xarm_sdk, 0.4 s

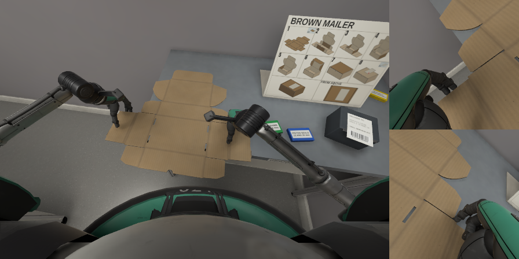R 371 -134 18, -9 2 -100, 98 -16 -9, 54, tips 15 0 124, 16 94 126, 6 43 74, -10 40 66, -22 39 60. L 437 297 17, -26 5 -97, -95 16 26, 79, tips 15 0 125, 24 -94 125, 6 -94 125, -10 -40 66, -22 -39 60. Base. Head 0 57. Camera 90 0 515, 50 0 -87, 0 -100 0
right.set_servo_cartesian([370.9, -134.0, 18.2, -174.9, -0.6, 80.6])
right.set_gripper_position(477)
right.move_thumb(15.2, -0.3, 124.2)
right.move_index(15.8, 93.6, 125.6)
right.move_middle(6.1, 43.5, 74.0)
right.move_ring(-9.8, 40.5, 66.2)
right.move_little(-21.6, 39.2, 59.7)
left.set_servo_cartesian([437.4, 297.2, 17.5, 165.0, 0.2, -99.3])
left.set_gripper_position(703)
left.move_thumb(15.1, 0.4, 124.6)
left.move_index(23.9, -94.3, 125.5)
left.move_middle(6.1, -93.6, 125.3)
left.move_ring(-10.2, -40.5, 66.3)
left.move_little(-21.7, -39.0, 59.7)
base.move(0.0, 0.0, 0.0)
head.move(0.1, 57.2)

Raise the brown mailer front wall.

right.set_servo_cartesian([366.7, -134.0, 15.8, -174.1, -0.3, 80.6])
right.set_gripper_position(463)
right.move_thumb(15.3, -0.5, 124.2)
right.move_index(14.8, 90.6, 125.7)
right.move_middle(6.2, 43.5, 74.1)
right.move_ring(-9.8, 40.5, 66.3)
right.move_little(-21.4, 39.2, 59.8)
left.set_servo_cartesian([437.5, 297.1, 17.4, 165.0, 0.3, -99.3])
left.set_gripper_position(704)
left.move_thumb(14.8, 0.6, 124.5)
left.move_index(24.1, -94.0, 125.3)
left.move_middle(6.1, -93.8, 125.3)
left.move_ring(-10.3, -40.8, 66.4)
left.move_little(-21.6, -39.2, 59.5)
